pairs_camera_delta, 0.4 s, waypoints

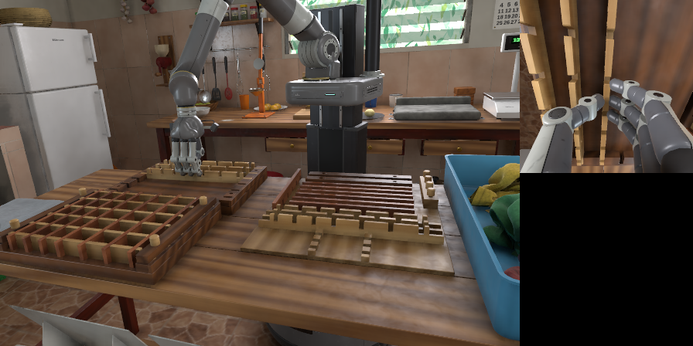R -222 -14 1237, 5 96 27, -31 27 -91, 4, tips 0 -15 175, 30 13 178, 0 13 178, -30 12 178. Base. Camera 418, -6 -95 -30

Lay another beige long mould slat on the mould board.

position x=+2 y=+1 z=-1 rotation rx=-0.7 ry=+0.0 rz=+0.1 grip=+7 thumb thumb_x=+0 thumb_y=-4 thumb_z=+0 index index_x=+0 index_y=+3 index_z=+0 middle middle_x=+0 middle_y=+3 middle_z=+0 ring ring_x=+0 ring_y=+3 ring_z=+0 | base forward=+0 left=+0 turn_left=+0.0
